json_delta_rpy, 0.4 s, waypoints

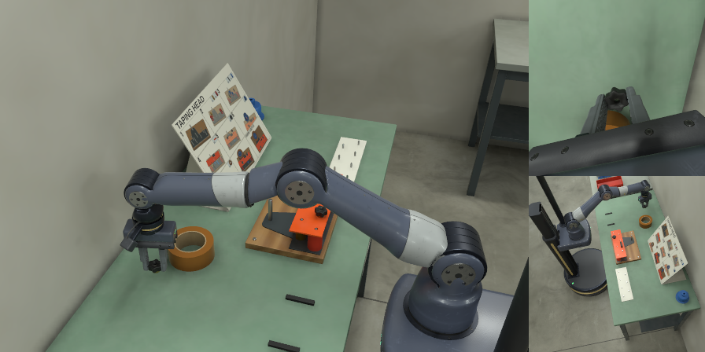R 714 112 83, 2 1 -100, 97 25 2, 31. Base. Camera 177 914 997, 25 -77 -58, -95 -31 -1

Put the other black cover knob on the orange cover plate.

{"arm": {"position": {"x": -29.6, "y": -45.8, "z": 64.4}, "rotation": {"roll": -0.8, "pitch": -1.2, "yaw": 22.4}, "grip": 0.00}, "base": {"forward": 0.0, "left": 0.1, "turn_left": 0.0}}
